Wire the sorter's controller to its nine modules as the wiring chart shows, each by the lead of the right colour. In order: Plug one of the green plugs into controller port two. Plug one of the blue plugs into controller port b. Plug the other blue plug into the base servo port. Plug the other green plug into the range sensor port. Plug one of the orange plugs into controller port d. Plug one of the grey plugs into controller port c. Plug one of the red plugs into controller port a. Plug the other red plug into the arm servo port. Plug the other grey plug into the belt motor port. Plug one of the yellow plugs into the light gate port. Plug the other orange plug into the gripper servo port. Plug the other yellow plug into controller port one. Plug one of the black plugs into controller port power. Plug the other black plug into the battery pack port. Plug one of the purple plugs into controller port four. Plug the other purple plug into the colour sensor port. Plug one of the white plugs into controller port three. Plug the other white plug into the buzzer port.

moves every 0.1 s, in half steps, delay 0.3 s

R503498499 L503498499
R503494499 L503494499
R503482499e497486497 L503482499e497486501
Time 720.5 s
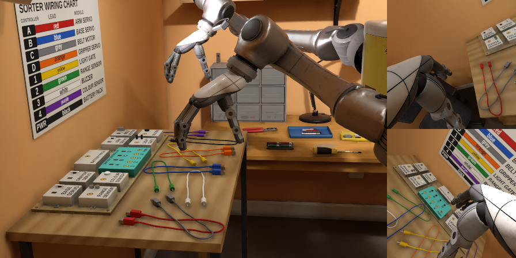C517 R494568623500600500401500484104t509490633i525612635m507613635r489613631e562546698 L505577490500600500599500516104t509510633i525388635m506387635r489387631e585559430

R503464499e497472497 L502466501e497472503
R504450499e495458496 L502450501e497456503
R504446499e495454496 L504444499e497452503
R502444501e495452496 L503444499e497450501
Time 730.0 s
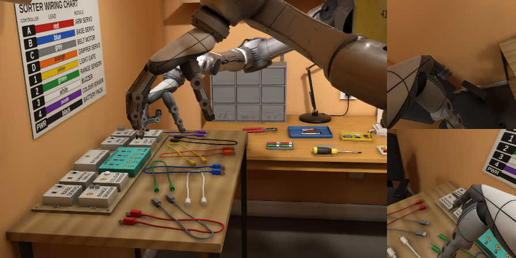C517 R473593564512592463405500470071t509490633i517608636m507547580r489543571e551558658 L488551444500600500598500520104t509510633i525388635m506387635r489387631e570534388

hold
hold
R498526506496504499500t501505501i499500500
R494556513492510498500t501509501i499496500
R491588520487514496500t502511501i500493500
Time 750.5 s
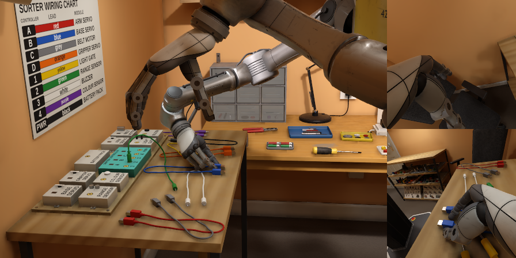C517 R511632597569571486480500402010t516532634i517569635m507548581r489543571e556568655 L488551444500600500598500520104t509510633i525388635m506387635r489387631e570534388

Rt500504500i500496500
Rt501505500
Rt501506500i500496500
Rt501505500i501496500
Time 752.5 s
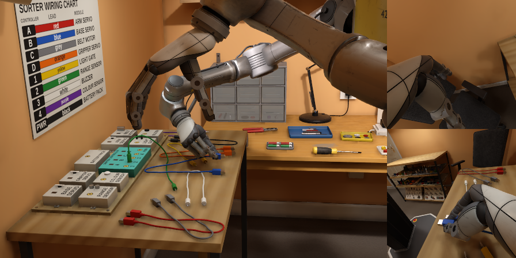C517 R511623596569571486480500402000t517539634i517562635m507548571r489545562e556563658 L488551444500600500598500520104t509510633i525388635m506387635r489387631e570534388

R500496500500502500500t502521492
R496480501501510509500t502521492
R493460502505518518500t502520492
R489440503510528528500t502522491i502477490
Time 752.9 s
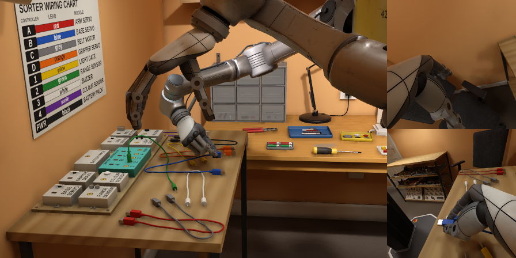C517 R511622597569571486480500402000t517539634i519562635m507549568r489547560e556562659 L488551444500600500598500520104t509510633i525388635m506387635r489387631e570534388

R482430503512536535500t503527489i503473487
R472428503514540536500t504531486i504469484
R463434503515540537500t505534483i504465480
R449448502520540536500t505538480i507462478
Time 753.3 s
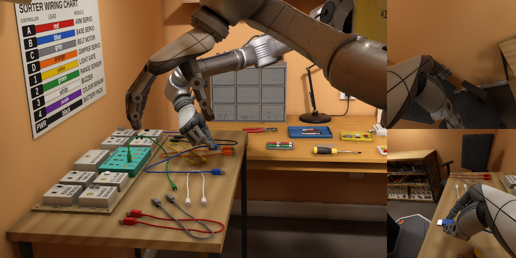C517 R508614597556581481466501406000t517539634i521562635m507549568r489547560e561555665 L488551444500600500598500520104t509510633i525388635m506387635r489387631e570534388

R441462502522540535500t506542476i509459474
R435476500523540533500t506541477
R433486499526540531500t506541477
R432492497528538530500t506540478
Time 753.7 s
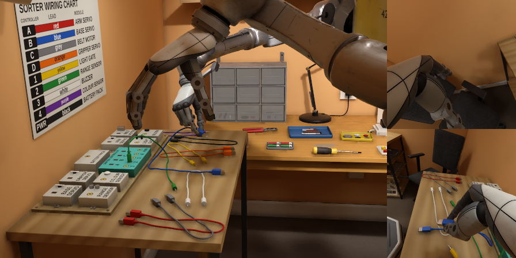C517 R498603598528594480441501419000t517540634i517562635m507549568r489547560e570539673 L488551444500600500598500520104t509510633i525388635m506387635r489387631e570534388

R428496495531540529500t506540478
R426498495533540528500t506540478
R426500495536540526500t506540478
R423500496537540523500t506540478
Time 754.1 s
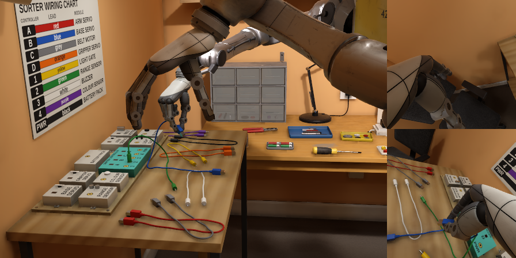C517 R482601598505600494421500438000t517540634i517562635m507549568r489547560e568537673 L488551444500600500598500520104t509510633i525388635m506387635r489387631e570534388

R423498496538542519500t506540478
R422498494539542515500t506540478
R422500494542542514500t505540478
R420504493543540510500t505540478
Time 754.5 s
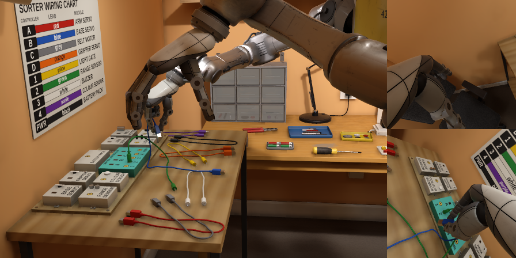C517 R466601599492598519407499463000t517540634i517562635m507549568r489547560e558553664 L488551444500600500598500520104t509510633i525388635m506387635r489387631e570534388

R420508493544540508500t505540478
R422518494541538505500t505540478
R426532495537534502500t505540478
R441548495531526502500t505540478
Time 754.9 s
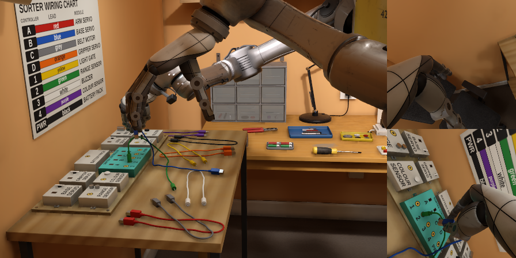C517 R450601599495588547400499490000t517540634i517562635m507549568r489547560e540563646 L488551444500600500598500520104t509510633i525388635m506387635r489387631e570534388

R459560497523518501500t505540478
R477556499515512501500t505540478
R489544501510508501500t505540478i509458473
R498524499t505540478
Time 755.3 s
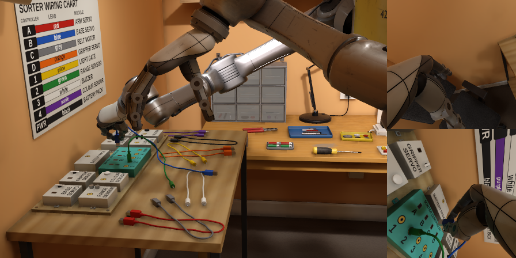C517 R436609599507575565401499513000t517540634i517562635m507549568r489547560e525566624 L488552444500600500598500520104t509510633i525388635m506387635r489387631e570534388

R502508501t505537480i509460476e495500490
Rt503530486i506467482m500500499r500500499e493494496
Rt502523491i505474488m500501498
Rt502518493i504479491m500500499
